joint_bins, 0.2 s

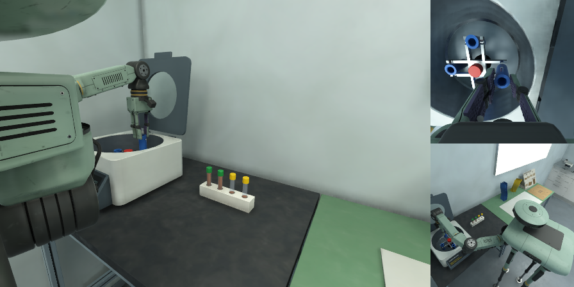R joints -67 106 79 73 77 105 92, 740 279 178, -1 0 -100, 98 -20 -1, 30. Torso joints 617. Base. Camera 68 -323 385, 89 36 -27, 38 -92 2

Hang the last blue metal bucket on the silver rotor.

127 127 129 130 129 127 127 0 128 128 128 128
